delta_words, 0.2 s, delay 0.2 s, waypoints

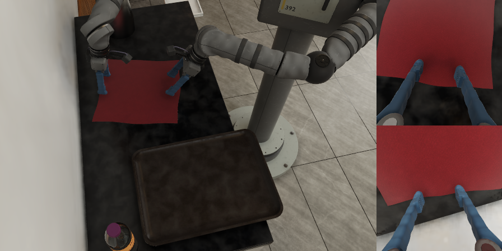R -311 928 769, -14 99 1, -2 1 -100, 70. L -60 928 765, -53 85 2, 2 0 100, 70. Camera 1865, 0 85 53, 100 0 0

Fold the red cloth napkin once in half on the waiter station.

R right 1 down 5 away 1 tipaway 0 L right 2 down 5 near 1 tipaway 0
